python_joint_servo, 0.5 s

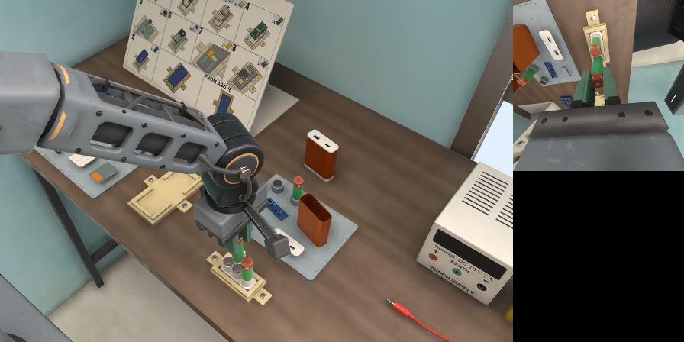R joints 23 16 115 0 49 71, 427 -155 129, 0 0 -100, -100 7 0, 17. Torso joints 505. Camera 134 -426 732, 52 40 -75, 61 -80 -1
arm.servo_j([0.399, 0.276, 2.009, -0.001, 0.855, 1.240])
arm.gripper.move(0.017)
torso.move(0.505)

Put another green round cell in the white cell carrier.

arm.servo_j([0.397, 0.322, 2.037, -0.001, 0.781, 1.242])
arm.gripper.move(0.011)
